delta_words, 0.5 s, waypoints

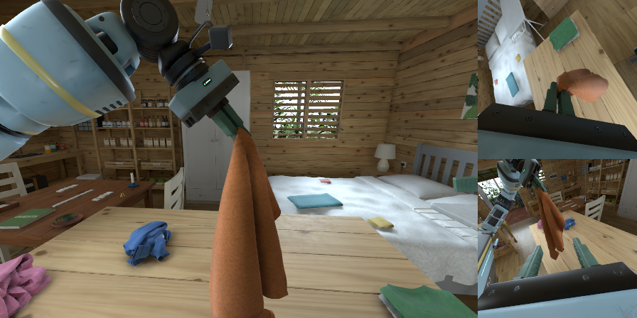R 315 91 217, -87 24 44, 45 0 89, 60. L 5 29 332, 63 76 19, -55 60 -58, 5. Base. Head 5 12. Camera 1336, 0 21 98, 100 0 0

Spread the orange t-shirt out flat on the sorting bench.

R right 0 L right 3 down 8 near 1 tipaway 12 cw 15 tipleft 7 open 1 B500500500
